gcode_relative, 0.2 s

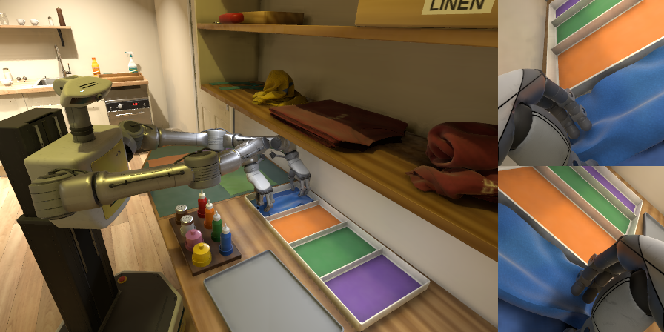R 659 118 31, 1 -1 -100, 59 -81 1, 38, tips 14 23 134, 25 77 135, 7 77 136, -11 44 71. L 815 233 31, 0 0 -100, -63 77 0, 33, tips 14 -26 134, 26 -74 135, 7 -75 135, -11 -43 71. Base. Camera 605 -822 699, -1 89 -46, 100 2 2

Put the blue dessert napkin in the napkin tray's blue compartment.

T1 G91 G1 X0.2 Y0.2 Z-3.7 A0.0 B0.0 C0.0 S33.8
T1 M100 (thumb) 0.3 3.7 -0.5
T1 M100 (index) 0.0 -1.7 0.0
T1 M100 (middle) 0.0 -1.3 -1.0
T2 G91 G1 X0.0 Y0.0 Z-4.9 A0.0 B0.0 C0.0 S33.7
T2 M100 (middle) 0.0 -1.0 -0.2
